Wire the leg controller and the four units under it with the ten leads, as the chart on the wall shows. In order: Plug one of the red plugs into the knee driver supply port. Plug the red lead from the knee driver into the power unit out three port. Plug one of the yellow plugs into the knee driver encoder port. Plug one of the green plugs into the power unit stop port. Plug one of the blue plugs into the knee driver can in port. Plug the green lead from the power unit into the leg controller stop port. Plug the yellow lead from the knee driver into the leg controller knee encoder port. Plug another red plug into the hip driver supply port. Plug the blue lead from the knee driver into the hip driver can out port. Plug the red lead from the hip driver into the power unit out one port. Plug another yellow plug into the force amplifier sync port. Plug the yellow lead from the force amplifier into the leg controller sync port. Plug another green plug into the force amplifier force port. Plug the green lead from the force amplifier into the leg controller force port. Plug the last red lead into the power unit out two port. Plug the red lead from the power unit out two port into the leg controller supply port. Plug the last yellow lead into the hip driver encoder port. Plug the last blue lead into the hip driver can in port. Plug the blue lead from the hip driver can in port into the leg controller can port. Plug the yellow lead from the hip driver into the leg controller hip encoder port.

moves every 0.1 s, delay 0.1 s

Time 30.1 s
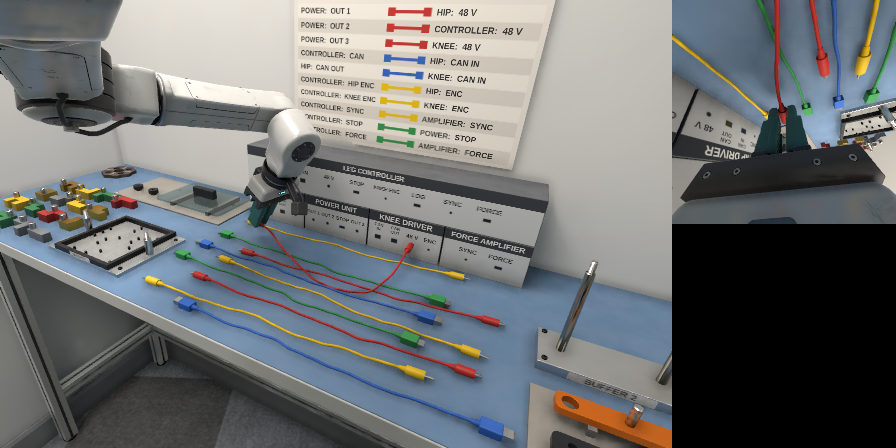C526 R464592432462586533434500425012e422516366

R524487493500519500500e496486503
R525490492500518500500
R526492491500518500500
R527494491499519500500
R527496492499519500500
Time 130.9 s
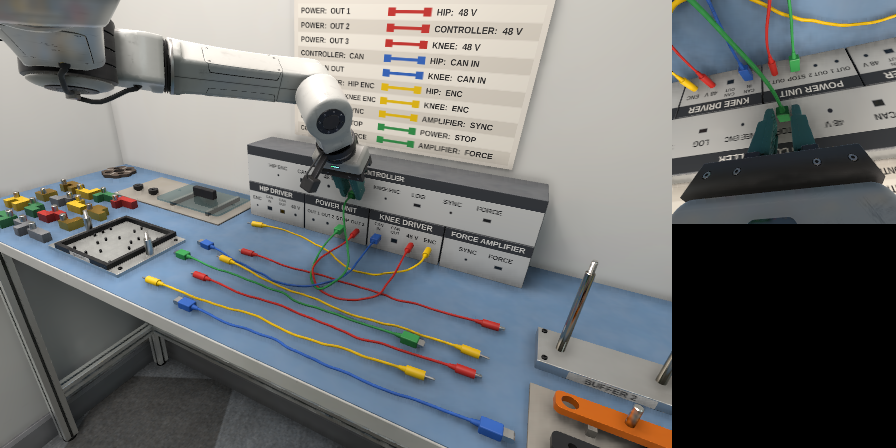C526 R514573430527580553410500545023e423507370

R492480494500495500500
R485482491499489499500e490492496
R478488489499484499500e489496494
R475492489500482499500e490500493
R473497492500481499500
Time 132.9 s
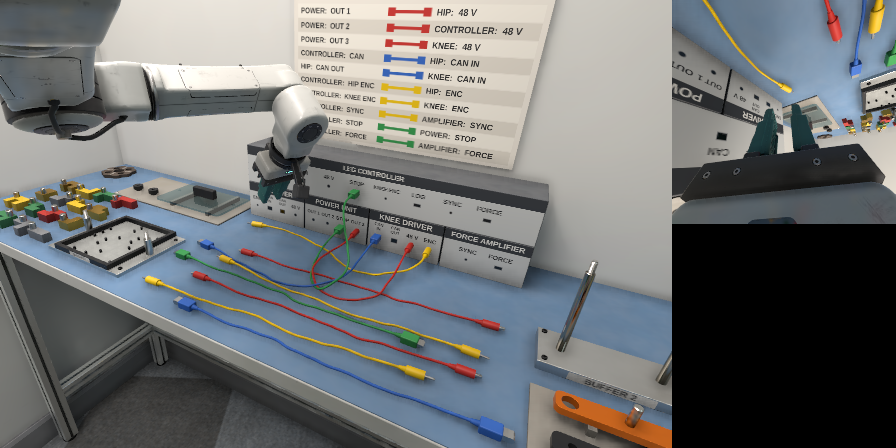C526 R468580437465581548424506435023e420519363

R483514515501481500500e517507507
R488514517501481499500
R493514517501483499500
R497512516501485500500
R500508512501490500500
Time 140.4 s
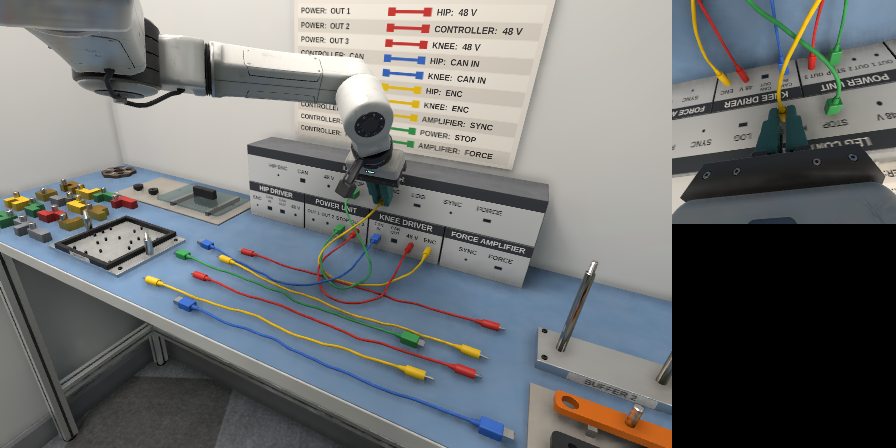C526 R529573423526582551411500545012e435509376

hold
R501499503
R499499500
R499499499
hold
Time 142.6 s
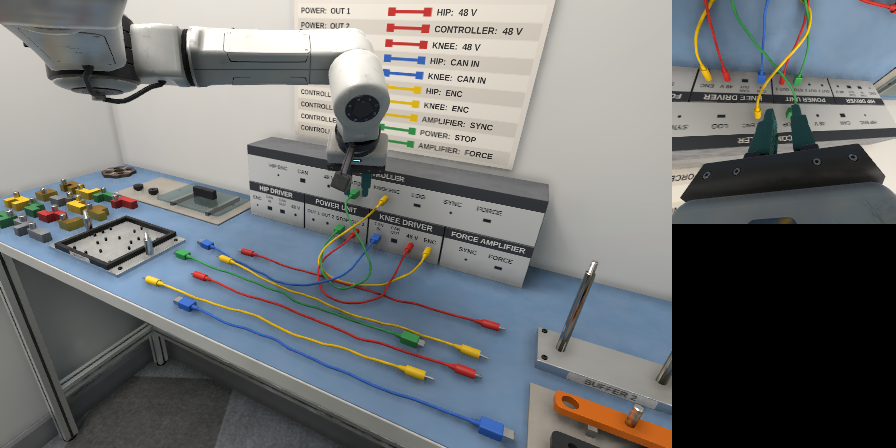C526 R513565413505582557400500508023e428508373

R469509498499481500500
R469510500499480501500
R470512501499480500500
R471512503499480500500
R471512503499481500500
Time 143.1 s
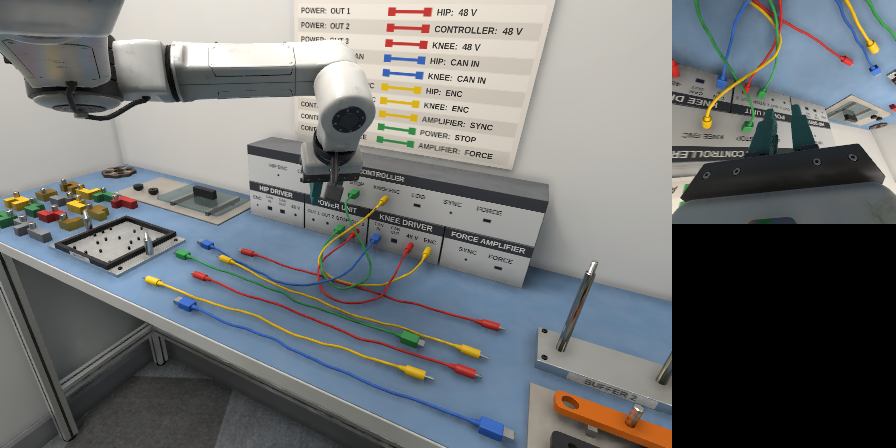C526 R497570412486583553404501473023e424513369

R471512503498481500500e495508493
R471513503498481500500e495508493
R471513503499480500500e495509493
R471513502499480500500
R472511503499481499500
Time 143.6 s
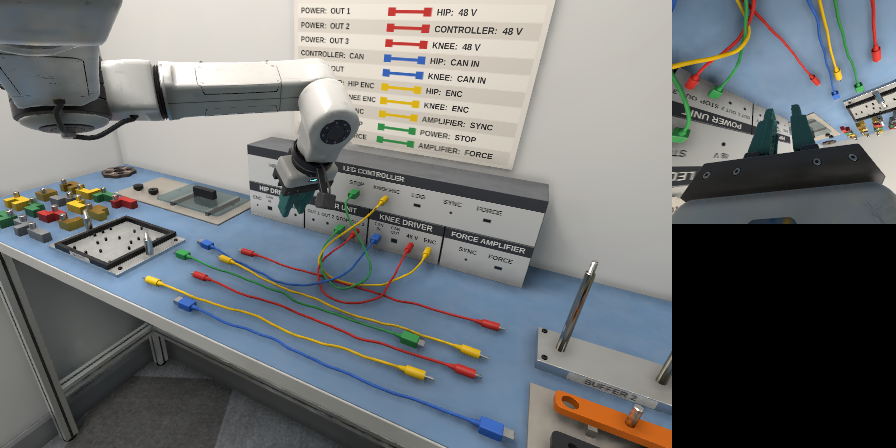C526 R482577413469585543419500441023e421518364

R472512502499481499500
R472513502499480499500
R473514502499480499500
R474515502500481500500e498509493
R478516501500483500500e500509494
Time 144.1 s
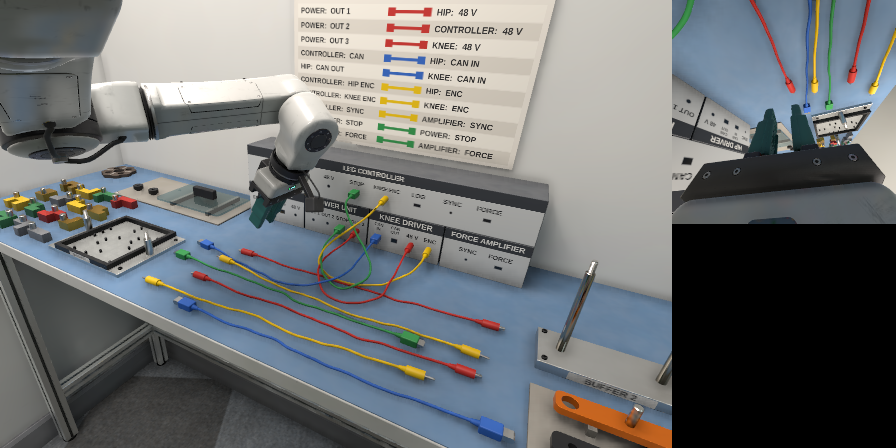C526 R468584414458586528445500417023e419525359

R484516501500485499500e502509495
R491512500500490499500
R496506500
R499501500500499500500
hold
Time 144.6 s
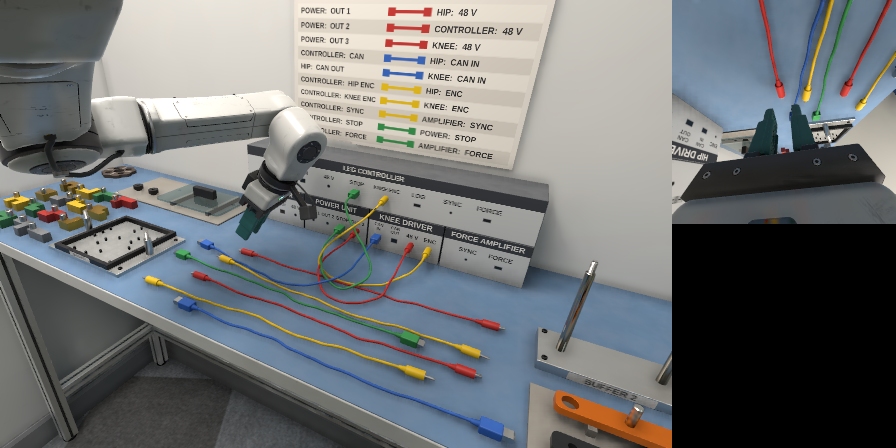C526 R461590414454586520461501408023e420528357

hold
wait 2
R500510500
R500520501500501500500
R501525501
R501522501
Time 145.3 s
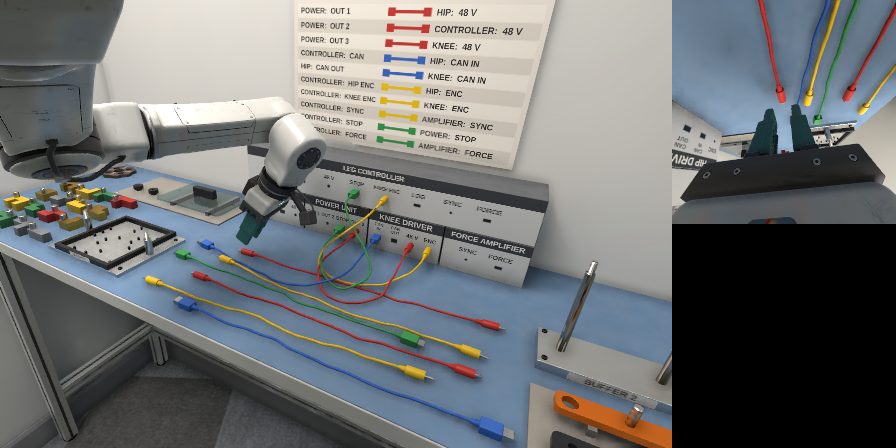C526 R461594414454586520461500408023e421530356

R501517500500501500500
R501511500
R500505500
hold
hold
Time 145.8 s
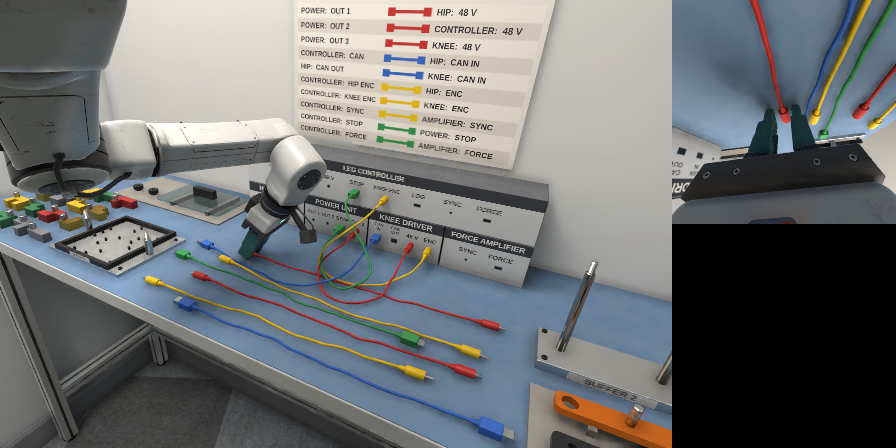C526 R462602415454586520460500408023e423534355

R500500500500500500477
hold
hold
hold
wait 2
R500498500
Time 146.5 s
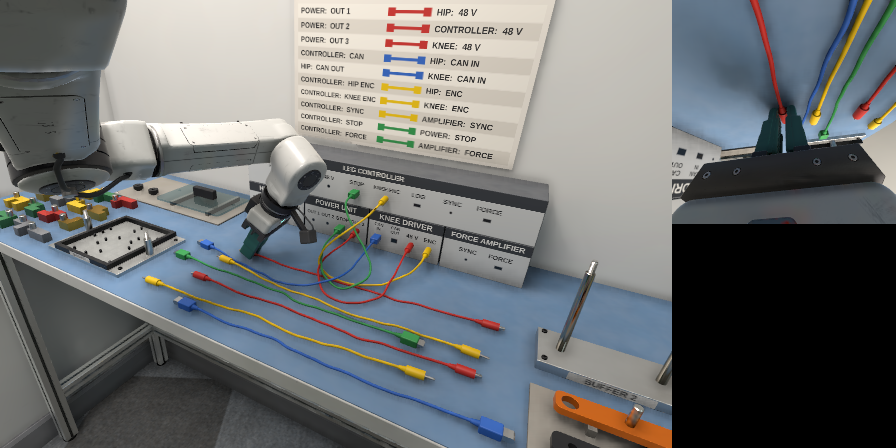C526 R462602415454586520460500409011e423534355

R500491500500501500500e496493503
R500482500500503500500
R500478501500508500500
R500478501500513500500
R500478502500517500500
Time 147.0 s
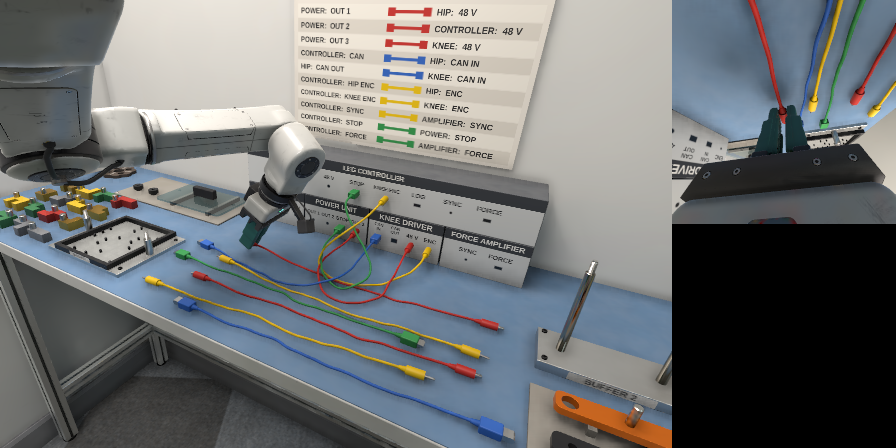C526 R462595415456587524452500412011e420530356

R501478501500518500500
R501477502500519500500e483479499
R501477502500518500500e483477499
R501478502500518500500
R502481501500518500500
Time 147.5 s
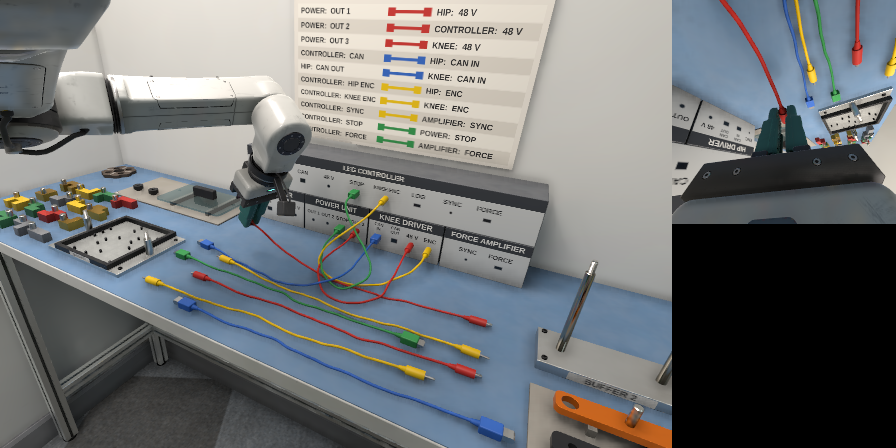C526 R462583416466586537427500432011e411521354

R501491502500519500500
R501503504500519500500
R504512508500518500500
R507515511500518500500
R509514514500519500500e499496501
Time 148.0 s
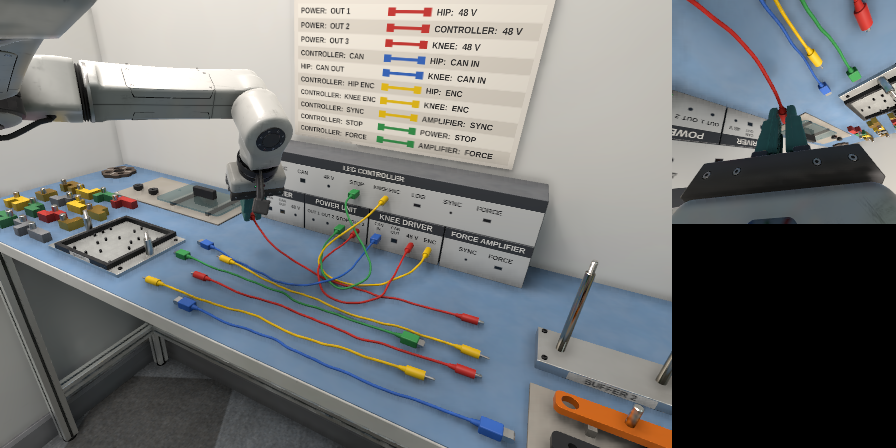C526 R464583419480586546408500460011e405516351

R510513516500519499500e500494503
R511511517500518499500
R511510517500518500500
R512509517500519500500
R512508517500519500500
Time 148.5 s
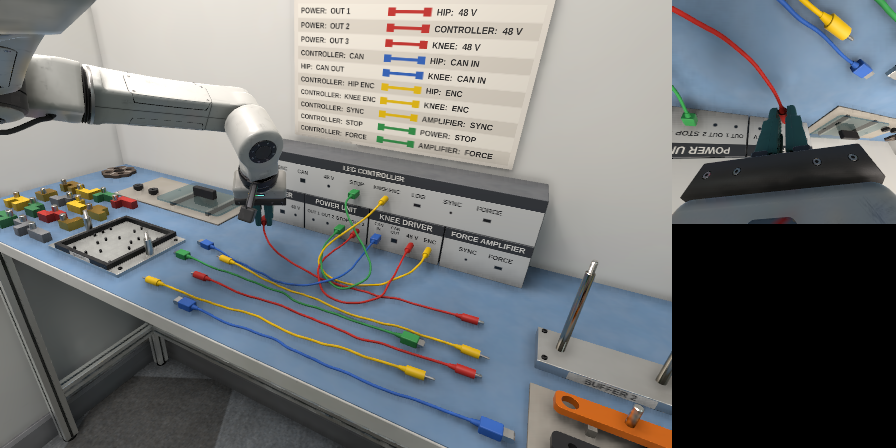C526 R469590427496586550400500492011e406514352

R511508517500518499500
R512508517500518499500e507495509
R512508517500519500500e509494511
R512507517500519500500e510495511
R511507517500518500500e510497510
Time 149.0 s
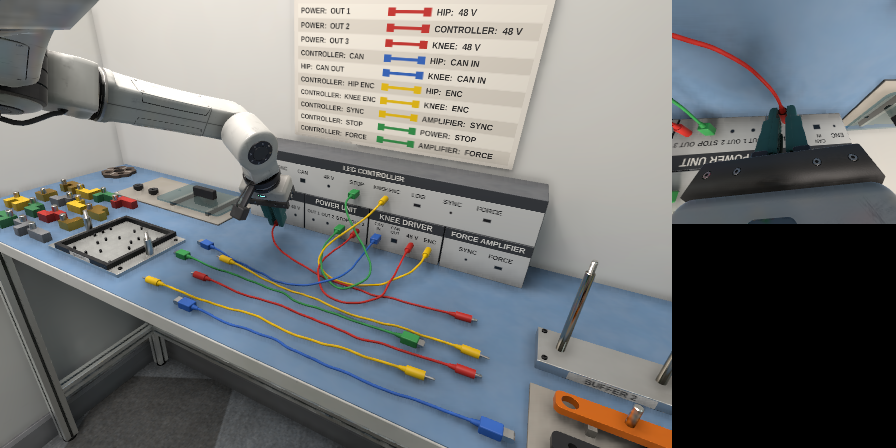C526 R475594437513587548403500526011e409512357

R511505517501516499500
R508502513501511500500
R506500509501506500500
R503499504500502500500
R501500501
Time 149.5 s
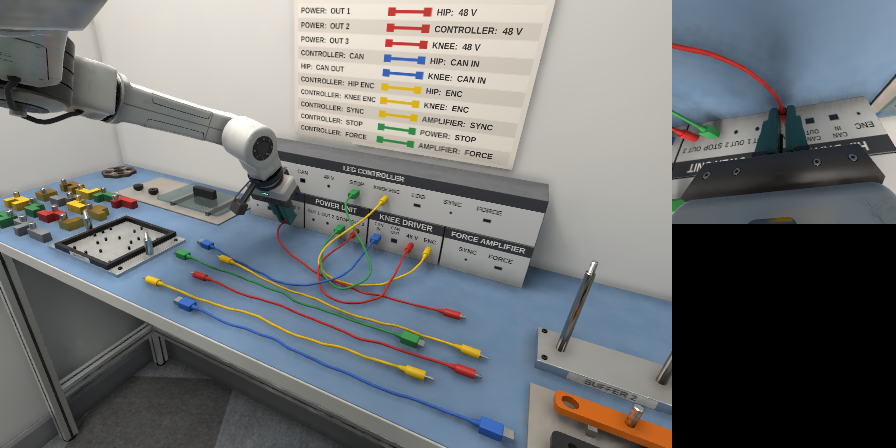C526 R479596444523586545411500545011e414512362

hold
hold
R501500501
R502500502
R502500504
R502500504
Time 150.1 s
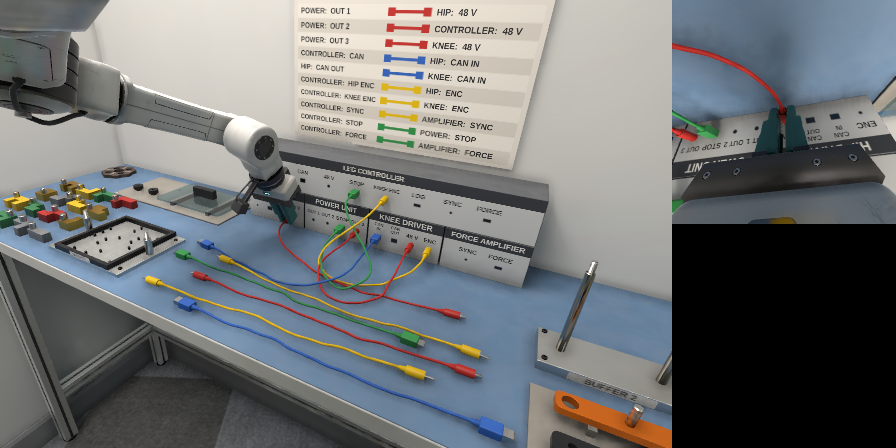C526 R479596445523586545411500545011e415512362

R503499504
R503499505
R504499507
R505500509
R505499510
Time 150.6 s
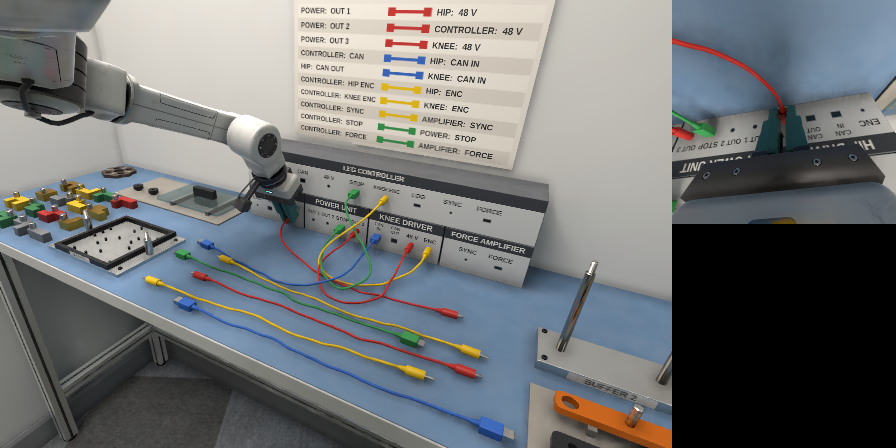C526 R480596446522587544411500545011e417512363

R505499510
R505499510
R503499506
R501499503
R500499499
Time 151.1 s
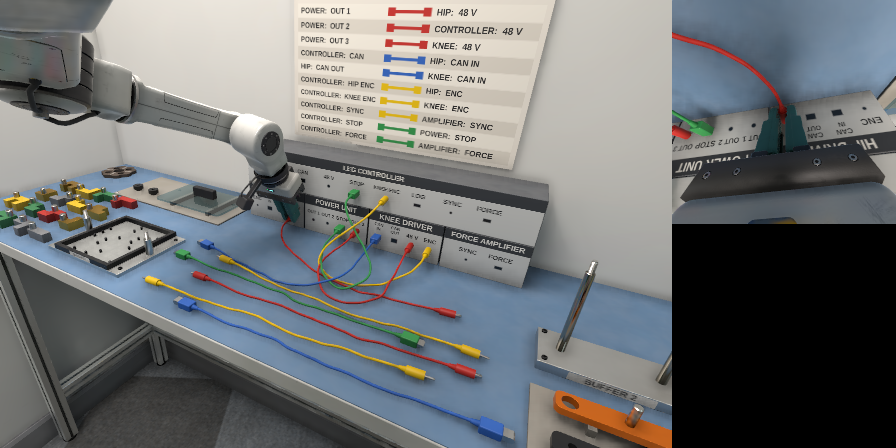C526 R481596447522588543411500545011e418513364

R499500498
Re498498499
R500500499
hold
hold
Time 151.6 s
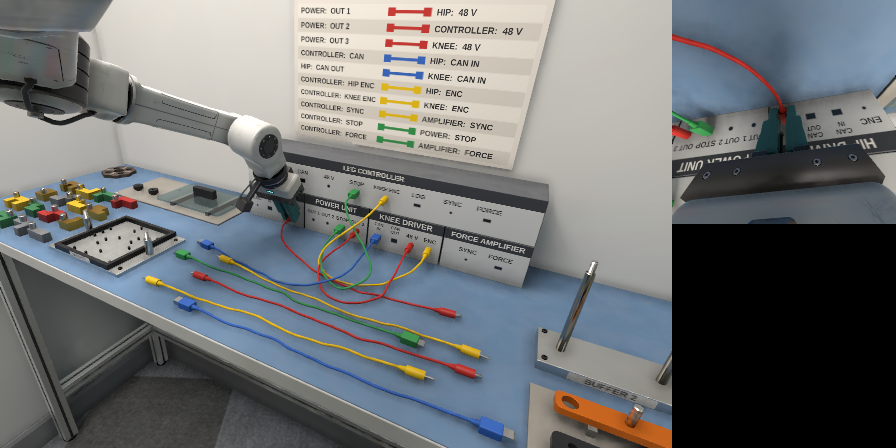C526 R481596447523586545411500545011e417512364

R500500499500500500516
hold
hold
hold
hold
hold
